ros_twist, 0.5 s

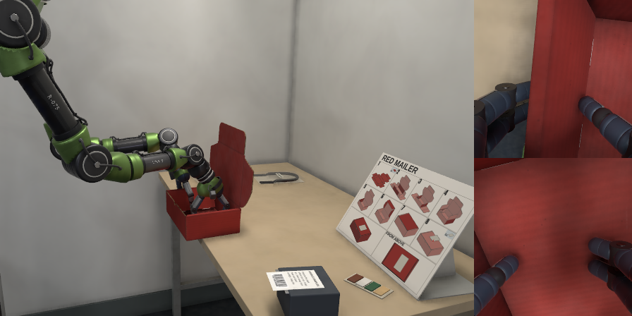R 606 -13 19, 0 0 -100, -100 8 0, 66, tips 0 -42 145, 12 41 146, -12 41 146. L 571 140 41, 26 3 -97, 6 -100 -1, 40, tips 0 33 146, 12 -23 146, -12 -25 147. Base. Camera 234 -1253 553, 34 91 -24, 94 -35 2

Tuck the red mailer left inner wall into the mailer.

right_twist: {linear: {x: 0.000, y: 0.000, z: 0.000}, angular: {x: 0.00, y: 0.00, z: 0.00}}
right_gripper: {position: 0.071}
right_thumb: {thumb_x: 0.000, thumb_y: 0.000, thumb_z: 0.000}
right_index: {index_x: 0.000, index_y: 0.000, index_z: 0.000}
right_middle: {middle_x: 0.000, middle_y: 0.000, middle_z: 0.000}
left_twist: {linear: {x: -0.001, y: 0.006, z: 0.001}, angular: {x: -0.11, y: 0.00, z: -0.02}}
left_gripper: {position: 0.005}
left_thumb: {thumb_x: 0.000, thumb_y: -0.042, thumb_z: -0.013}
left_index: {index_x: 0.000, index_y: 0.034, index_z: -0.012}
left_middle: {middle_x: 0.000, middle_y: 0.042, middle_z: -0.012}
cmd_vel: {linear: {x: 0.000, y: 0.000}, angular: {z: 0.000}}
